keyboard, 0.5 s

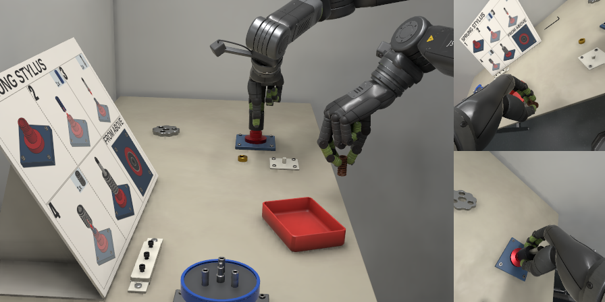R 77 365 1285, 0 100 -1, 5 1 100, 26, tips 16 25 125, 24 66 125, 6 67 125, -10 43 56, -22 42 51. L 208 336 954, 0 100 0, 99 0 11, 7, tips 14 -35 124, 24 -56 125, 6 -59 125, -10 -43 56, -22 -42 51. Base. Camera 427, 1 33 94, 100 -3 0

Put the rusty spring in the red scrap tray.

R> r1 e1 z5 thumb -2 -17 3 index 2 9 2 middle 0 11 3 L> x7
